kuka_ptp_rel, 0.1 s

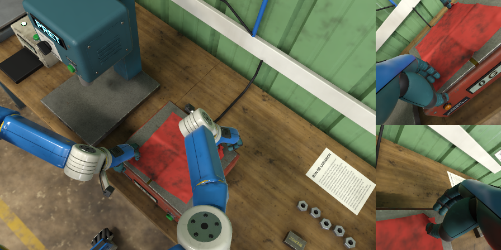R joints 76 18 -91 50 -127 70 -79, 718 -80 27, -1 0 -100, 77 -64 0, 29, tips 15 29 123, 21 72 125, 4 73 125. L joints 35 46 -63 122 18 -83 77, 463 102 18, -5 0 -100, -100 0 5, 41, tips 16 -39 124, 21 -95 125, 4 -95 125. Torso joints 800. Base. Camera 305 -215 937, 39 26 -89, 65 -76 6

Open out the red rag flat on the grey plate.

R: PTP_REL {A1 -0.27, A2 -0.33, A3 -0.11, A4 -0.61, A5 -0.10, A6 -0.36, A7 -0.07}
R: GRIP(23.3)
R: SET_thumb({thumb_x 0.2, thumb_y 4.0, thumb_z -0.7})
R: SET_index({index_x 0.0, index_y -2.3, index_z -0.7})
R: SET_middle({middle_x 0.0, middle_y -1.2, middle_z -0.8})
